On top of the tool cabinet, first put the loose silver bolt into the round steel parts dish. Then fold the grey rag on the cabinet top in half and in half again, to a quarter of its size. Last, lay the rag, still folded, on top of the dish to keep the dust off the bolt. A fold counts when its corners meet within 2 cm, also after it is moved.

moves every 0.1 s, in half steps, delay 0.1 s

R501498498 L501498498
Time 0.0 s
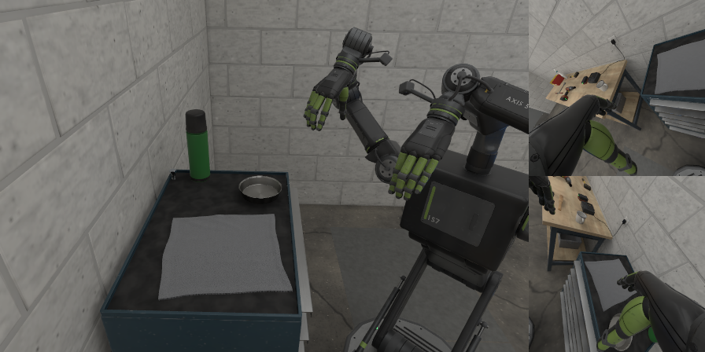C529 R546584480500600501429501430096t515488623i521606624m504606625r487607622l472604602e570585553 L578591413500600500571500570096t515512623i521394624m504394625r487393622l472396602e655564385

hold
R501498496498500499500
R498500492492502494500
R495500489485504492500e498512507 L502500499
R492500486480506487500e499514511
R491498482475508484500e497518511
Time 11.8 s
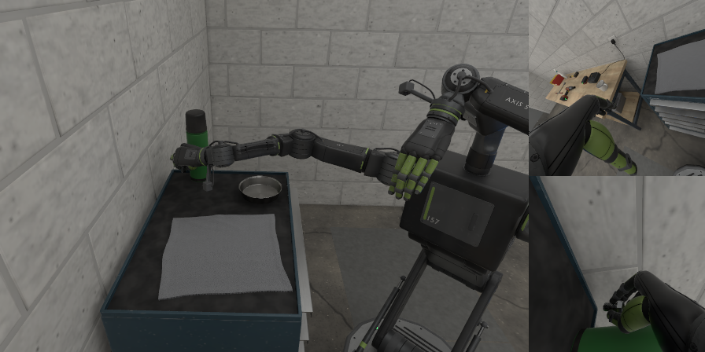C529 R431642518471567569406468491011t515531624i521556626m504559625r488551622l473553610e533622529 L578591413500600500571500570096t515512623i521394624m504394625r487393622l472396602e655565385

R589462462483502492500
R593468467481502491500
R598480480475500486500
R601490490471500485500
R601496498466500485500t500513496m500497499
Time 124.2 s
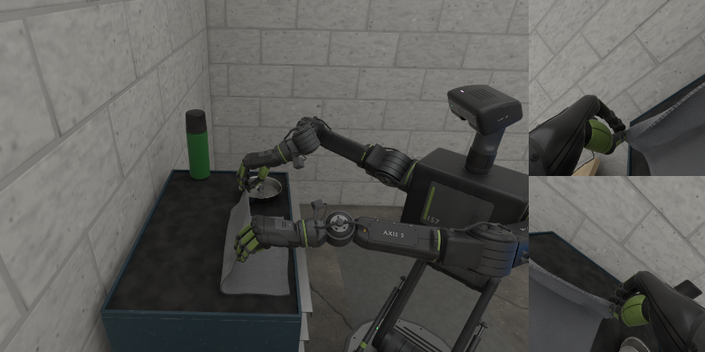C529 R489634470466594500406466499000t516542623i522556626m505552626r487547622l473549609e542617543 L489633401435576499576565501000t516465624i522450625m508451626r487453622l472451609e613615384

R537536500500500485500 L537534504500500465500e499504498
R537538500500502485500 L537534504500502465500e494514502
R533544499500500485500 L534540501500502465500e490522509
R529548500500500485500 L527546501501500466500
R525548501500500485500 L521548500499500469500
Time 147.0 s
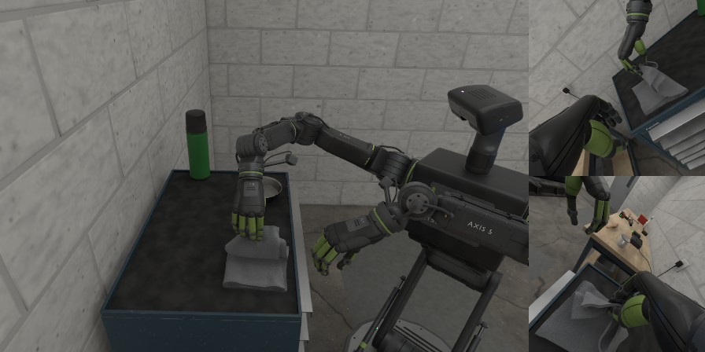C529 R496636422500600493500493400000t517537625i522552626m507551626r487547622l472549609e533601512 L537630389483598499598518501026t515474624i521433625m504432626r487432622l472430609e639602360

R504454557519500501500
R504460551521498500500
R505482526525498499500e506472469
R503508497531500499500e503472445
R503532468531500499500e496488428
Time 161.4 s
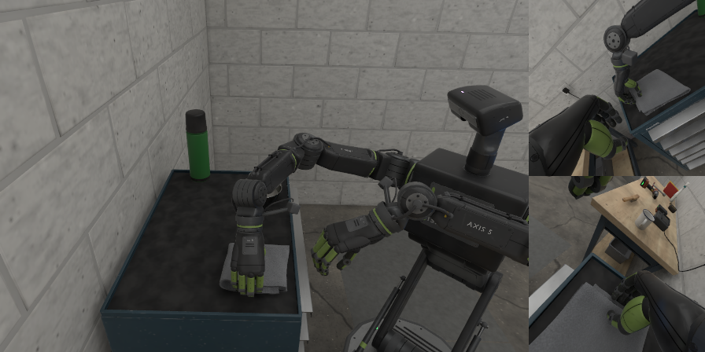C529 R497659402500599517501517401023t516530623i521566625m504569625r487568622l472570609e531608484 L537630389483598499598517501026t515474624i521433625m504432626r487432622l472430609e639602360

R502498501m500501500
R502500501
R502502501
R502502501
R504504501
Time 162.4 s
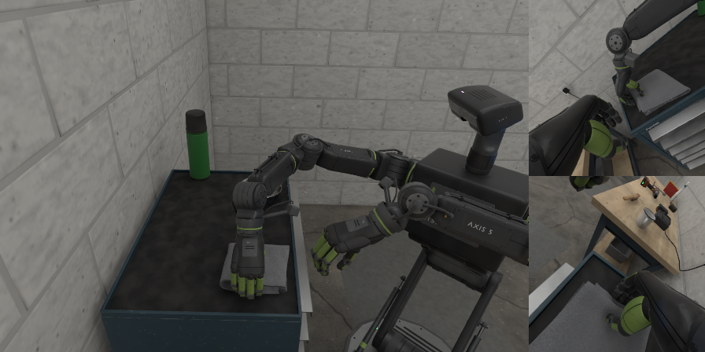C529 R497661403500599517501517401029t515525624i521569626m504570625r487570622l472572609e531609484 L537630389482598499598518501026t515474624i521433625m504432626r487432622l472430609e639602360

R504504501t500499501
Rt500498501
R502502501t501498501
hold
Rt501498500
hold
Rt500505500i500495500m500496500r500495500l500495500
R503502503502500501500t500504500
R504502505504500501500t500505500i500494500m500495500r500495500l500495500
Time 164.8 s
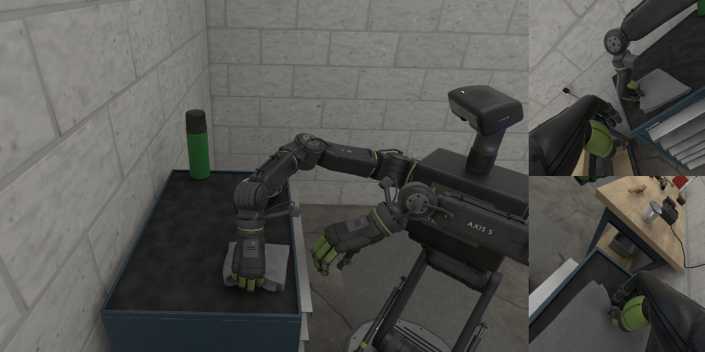C529 R497662405499597524501524403004t514532624i521551626m504551626r487548621l473549609e531609483 L537630389482598499598518501026t515474624i521433625m504432626r487432622l472430609e639602360

R502504499m501490495
hold
Rt505537483i497479490m501489495
hold
Rm501489494
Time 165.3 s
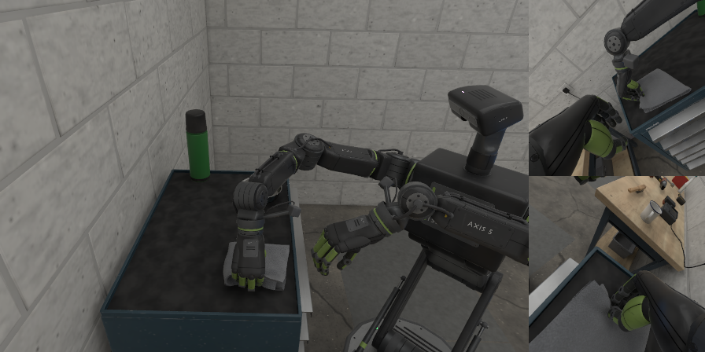C529 R497662405499597524501524403003t514533624i522550626m504551626r487548621l473549609e531609483 L537630390482598499598518501026t515474624i521433625m504432626r487432622l472430609e639602360

Rt506538482i497478489
Rm502489494
Ri497478489
hold
R502496501
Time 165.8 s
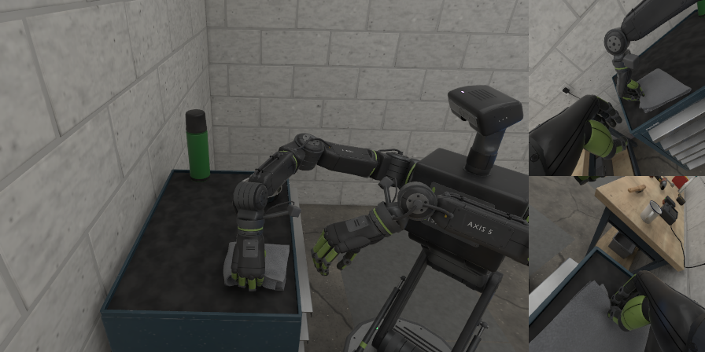C529 R497662405499597524501524403002t515533624i522550626m506551626r487548621l473549609e531609483 L537630389483598499598517501026t515474624i521433625m504432626r487432622l472430609e639602360

R503486503
R504478505
R504468507
R504462507
R504460507
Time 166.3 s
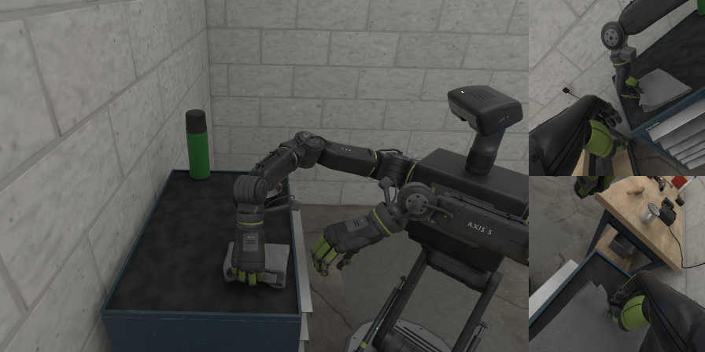C529 R497657406499597524501524403002t515533624i522550626m506551626r487548621l473549609e531607483 L537631389483598499598517501026t515474624i521433625m504432626r487432622l472430609e639602360

R504462505
R503474503
hold
hold
hold
hold
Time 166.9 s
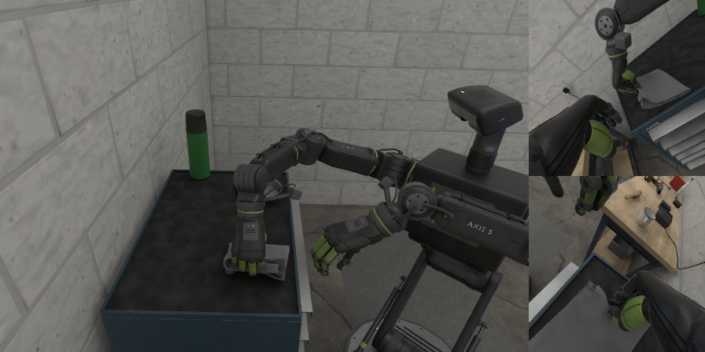C529 R497651407499597524501524403002t515533624i522550626m506551626r487548621l473549609e532605484 L537630389483598499598517501026t515474624i521433625m504432626r487432622l472430609e639602360

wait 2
R503516495
R502534491
R503544489e497516488
R504538491
R505524495
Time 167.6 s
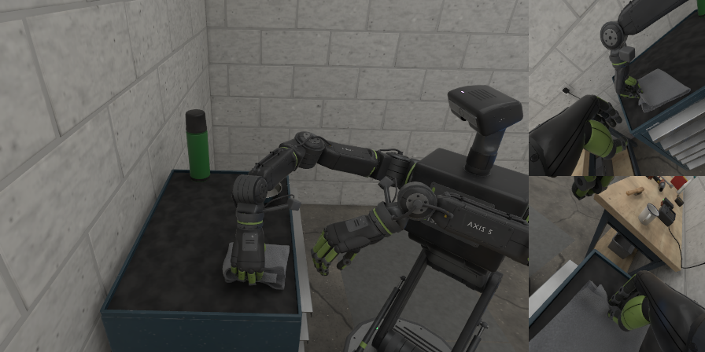C529 R497658405499597524501524403002t515533624i522550626m506551626r487548621l473549609e531607483 L537630389483598499598517501026t515474624i521433625m504432626r487432622l472430609e639602360

hold
hold
hold
R503498497t504535485i497481491m499490495r500501501l499501500
R505498495t502519493i499498498m498500497r500509501l498508501
R504498493t501499499i499512500m498513499r500513501l498515501
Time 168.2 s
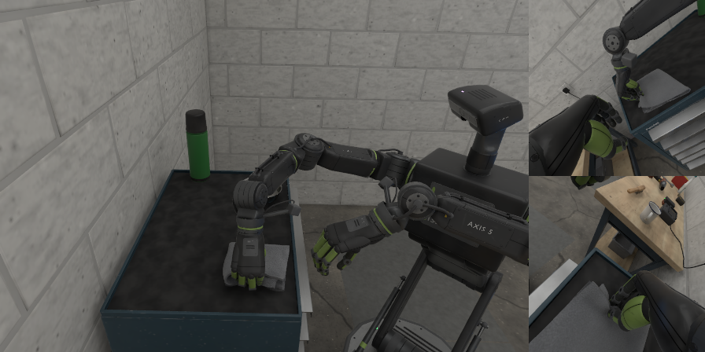C529 R497660405499597524501524403002t515533624i522550626m506551626r487548622l473549609e531608482 L537630389482598499598518501026t515474624i521433625m504432626r487432622l472430609e639602360

R504496491t501490500i499517500m498513499r500515500l500523500
R505496490t501487501i499517500m499515500r501510499l501515499
R504496491t500488500i500511499r500508499l502508499
R503496495t500493500i500503499m500504500r500506500
Rt500495500
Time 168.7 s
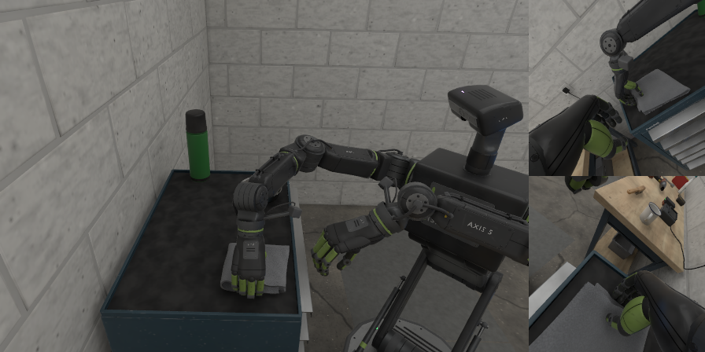C529 R497660402499597524501524403031t515524624i521570626m504569625r488565621l472571610e532609480 L537630389483598499598517501026t515474624i521433625m504432626r487432622l472430609e639602360

Rt500501500
R502494501t500503500i500499500r500501500
R504486499
R503478495t500502500
R503472495494500500500
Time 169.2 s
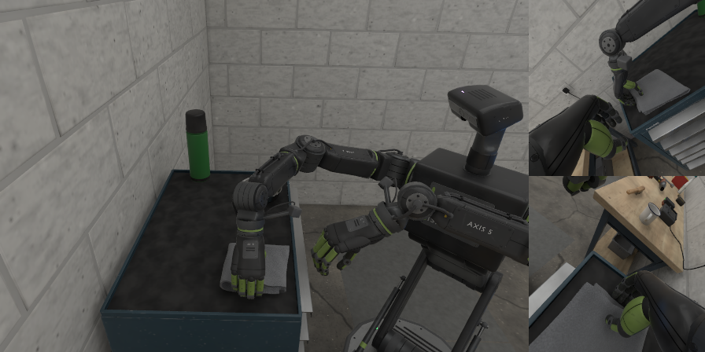C529 R497659402499597524501524403032t515523624i521569625m504569625r487570622l473572609e532608479 L537630389483598499598517501026t515474624i521433625m504432626r487432622l472430609e639602360

R503472497491500498500
R502480501494500500500
hold
hold
hold
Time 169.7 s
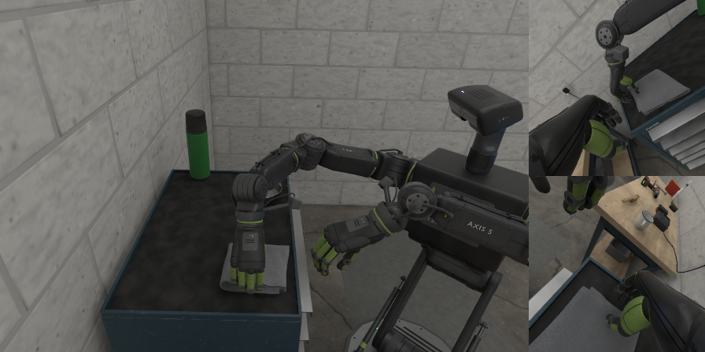C529 R497654401500598520501520402031t515524624i521569625m504569625r487570622l473572609e532607480 L537630390483598499598517501026t515474624i521433625m504432626r487432622l472430609e639602360

R504508499t500504500i500496500m500496500r500495500l500495500
R504518499
R502524499502500499500m500496500r500495500l500495500
R502522499t500503500i500497500m500497500
R504512499i500499500m500499500
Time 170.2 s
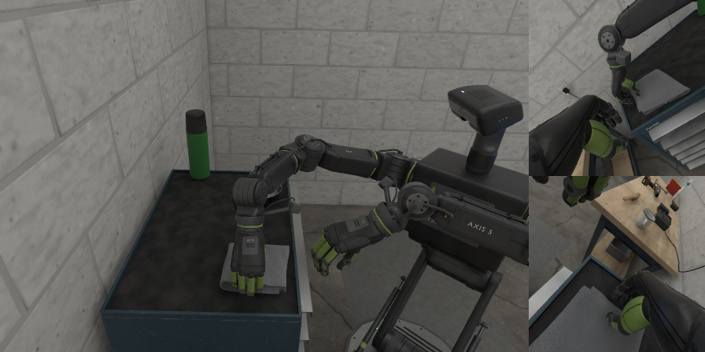C529 R497658401500598520501520402023t515527624i521566625m504565625r487565622l473567610e531609480 L537630389483598499598517501026t515474624i521433625m504432626r487432622l472430609e639602360

Rt501511497i500495499m500497499r500496500l500496500
Rt500503500i500499500m500499500r500496500l500496500
R502498501t500509498i500495499m500497499r500496500l500496500
Rt499497501i500501501m500500501
Rt500502500i500498500m500499500r500498500l500498500
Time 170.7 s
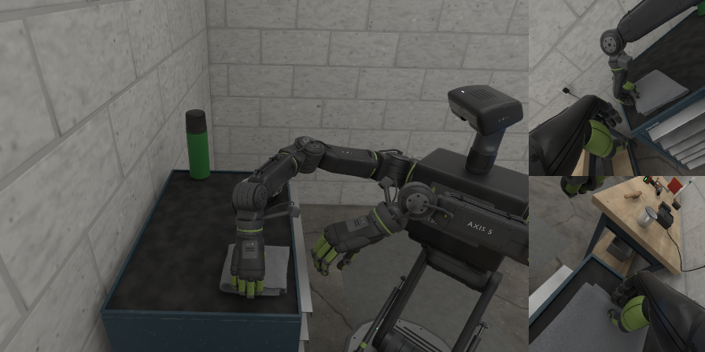C529 R497660401500598520501520402013t516534623i521562625m504562625r487560622l472562610e531610480 L537630389482598499598518501026t515474624i521433625m504432626r487432622l472430609e639602360

R504500501t500503499i500498500m500498500
R504502501t500503500r500498500l500498500
R502504501t500501500i500499500m500499500
R502504501t500499500i500501500r500498500l500498500
R502504501t500499500
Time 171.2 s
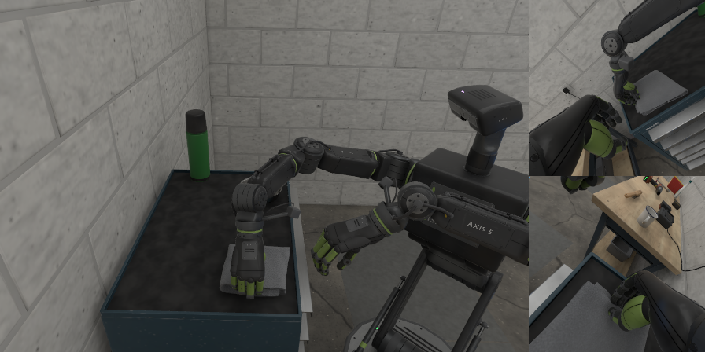C529 R497661401500598520501520402009t515536623i521559625m504560625r487557622l472559610e531610480 L537630389482598499598518501026t515474624i521433625m504432626r487432622l472430609e639602360

R504504501t500498500
Rt500498501
R502502501
Rt500498501
R502504501i500501501
Rt500497501
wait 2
R503502503502500501500t500504499i500497499m500498500r500499500
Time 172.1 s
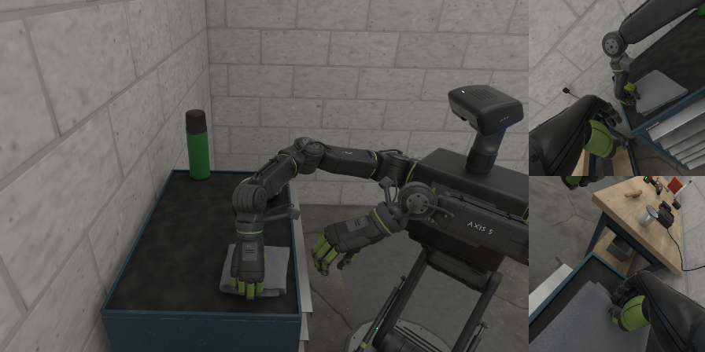C529 R497661401500598520501520402010t516535623i521560625m504560625r487556622l472558610e531611480 L537630389482598499598518501026t515474624i521433625m504432626r487432622l472430609e639602360

R504502505504500501500t501515495i500491497m500495499
R504504505506500500500t503526488i499485494m500492497l500499500
R504502505506500500500t504528486i499485494m500492496r500499500
R503502503508500500500l500498500
R503502503508500500500
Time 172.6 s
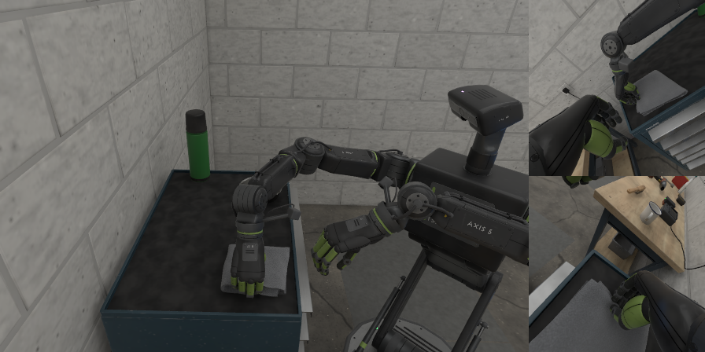C529 R497662402500597524501524403000t515542621i520557624m504556623r487555622l472557610e531610479 L537630390483598499598517501026t515474624i521433625m504432626r487432622l472430609e639602360

R504502505t504525488i500484494m501493498r500498500
R504502505502500501500l500499500
Rt504525487
Rt503526487i499482493m500491497r500498500l500498500
hold
Rt503526486
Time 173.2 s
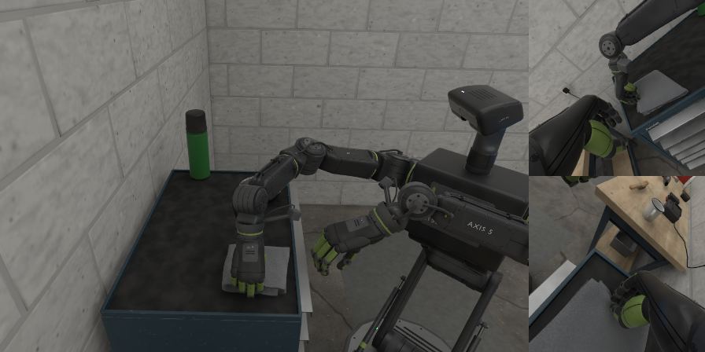C529 R497662403500596527501527404000t516543622i522557625m504555625r487553622l472554610e532610478 L537630389482598499598518501026t515474624i521433625m504432626r487432622l472430609e639602360

Rt503527486i498481492m501491496r500498499l500498500
hold
hold
hold
R503486503m501490496
R502474508r500499500
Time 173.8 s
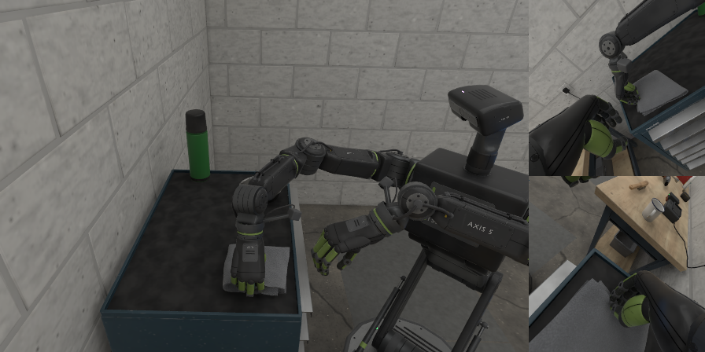C529 R497661403500596527501527404000t516545622i524556625m503555625r487551621l472552610e532610478 L537630389482598499598518501026t515474624i521433625m504432626r487432622l472430609e639602360

R502466508t503526486
R504462507i495481492m501490495l500499500
R505460505
R505464505r500499500
R503476503t505526486i499480491
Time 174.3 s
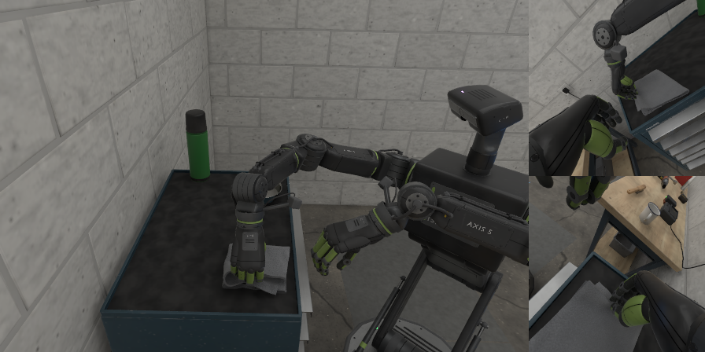C529 R497654404500596528501528404000t515545622i521557626m503555625r487550621l472551610e532607479 L537630390483598499598517501026t515474624i521433625m504432626r487432622l472430609e639602360

hold
hold
hold
hold
hold
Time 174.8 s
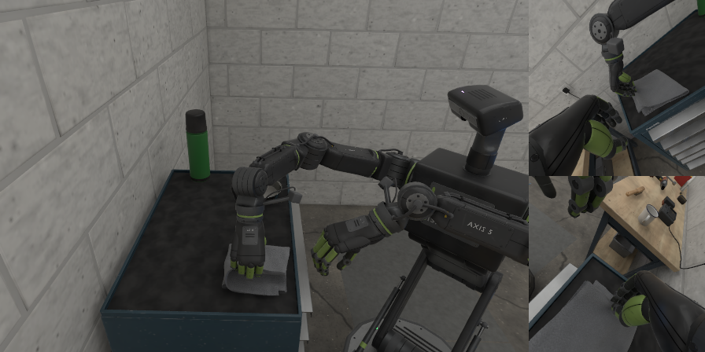C529 R497651405500596528501528404000t514546622i519557626m503555625r487549621l472551610e533606479 L537630389483598499598517501026t515474624i521433625m504432626r487432622l472430609e639602360

hold
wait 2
R503514495
R504532491
R505540488
R504536491e499512490
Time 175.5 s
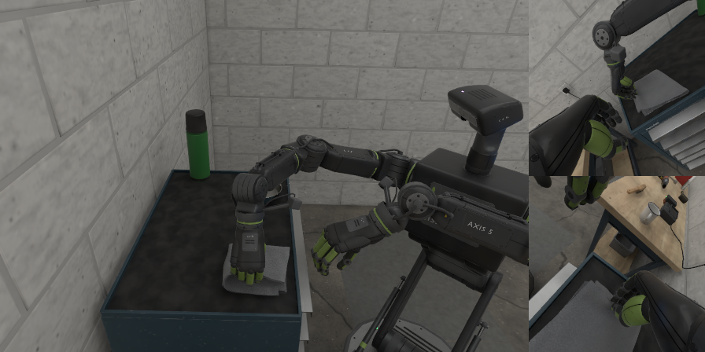C529 R497656403500596528501528404000t514546622i519557626m503555625r487549621l472551610e532608478 L537630389482598499598518501026t515474624i521433625m504432626r487432622l472430609e639602360

R503522495
R504504499
hold
hold
hold
R501498498t505523488i501481492m502491496r500501500l500501500
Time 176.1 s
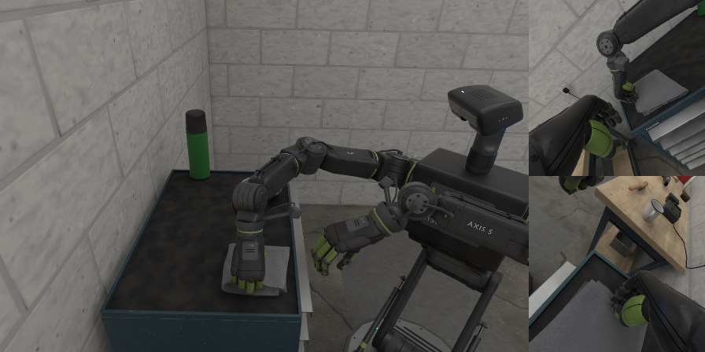C529 R497660402500596528501528404000t514546622i519557626m503555625r487549621l472551610e532609477 L537630389482598499598518501026t515474624i521433625m504432626r487432622l472430609e639602360

R503496495t503509496i501491496m501499498r500507501l500506500
R505496495t501490501i501504499m501508499r500511500l499515501
Rt500482503i499510500m500511500r500513500l500517500
R503494497496500501500t500479503i499510500m501510500r501509499l501511499
R502488499490500501500t500486502i500507500r500508500l501505499
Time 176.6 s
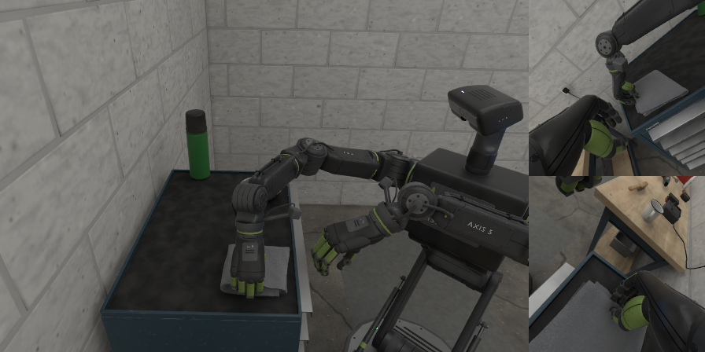C529 R497660401500596527501527404015t515534623i521563625m504564625r487561621l472567610e533609476 L537630389483598499598517501026t515474624i521433625m504432626r487432622l472430609e639602360

R502482501487500499500t500496500i500502500m500502500
R503480503489500499500
R504484501494500500500i500499500
Rm500499500
hold
